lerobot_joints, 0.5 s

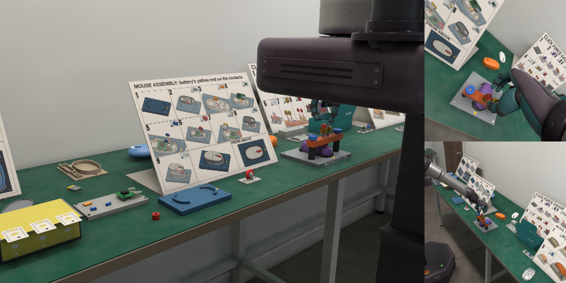R joints 95 78 49 84 -31 22 -54, 402 -433 938, 0 0 -100, 100 0 0, 31, tips 15 24 124, 24 69 125, 6 69 126, -10 40 65, -22 40 59. Torso joints 871. Base. Camera -277 608 1187, 73 -63 -27, -65 -76 1
{"j1.pos": 94.7, "j2.pos": 77.8, "j3.pos": 49.3, "j4.pos": 83.8, "j5.pos": -31.4, "j6.pos": 22.0, "j7.pos": -54.1, "grip.pos": 32, "thumb_x.pos": 15.2, "thumb_y.pos": 23.8, "thumb_z.pos": 124.4, "index_x.pos": 24.0, "index_y.pos": 69.4, "index_z.pos": 125.2, "middle_x.pos": 5.8, "middle_y.pos": 69.4, "middle_z.pos": 125.7, "ring_x.pos": -9.7, "ring_y.pos": 39.5, "ring_z.pos": 65.3, "little_x.pos": -21.5, "little_y.pos": 39.7, "little_z.pos": 58.8, "t1.pos": 870.7, "forward.pos": 0.0, "left.pos": 0.0, "turn_left.pos": 0.0}

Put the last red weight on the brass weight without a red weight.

{"j1.pos": 93.4, "j2.pos": 70.1, "j3.pos": 47.0, "j4.pos": 102.8, "j5.pos": -32.9, "j6.pos": 12.6, "j7.pos": -52.2, "grip.pos": 32, "thumb_x.pos": 15.3, "thumb_y.pos": 23.5, "thumb_z.pos": 124.3, "index_x.pos": 24.0, "index_y.pos": 69.5, "index_z.pos": 125.1, "middle_x.pos": 5.8, "middle_y.pos": 69.4, "middle_z.pos": 125.8, "ring_x.pos": -9.7, "ring_y.pos": 40.4, "ring_z.pos": 66.0, "little_x.pos": -21.5, "little_y.pos": 38.7, "little_z.pos": 59.8, "t1.pos": 870.7, "forward.pos": 0.0, "left.pos": -0.2, "turn_left.pos": 0.0}
